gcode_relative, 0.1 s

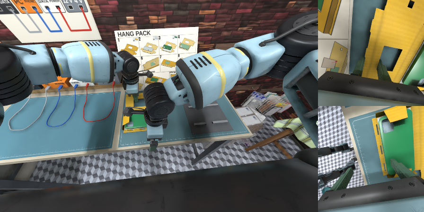R 369 5 30, 0 14 -99, 100 0 0, 108. L 594 72 16, 5 0 -100, -100 0 -5, 33. Base. Head -6 52. Camera 190 -8 442, 61 -7 -79, -11 -99 0

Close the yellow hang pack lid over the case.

T1 G91 G1 X0.4 Y0.1 Z-1.8
T2 G91 G1 X-0.6 Y0.0 Z0.6 A-0.2 B-1.4 C0.0 S30.7
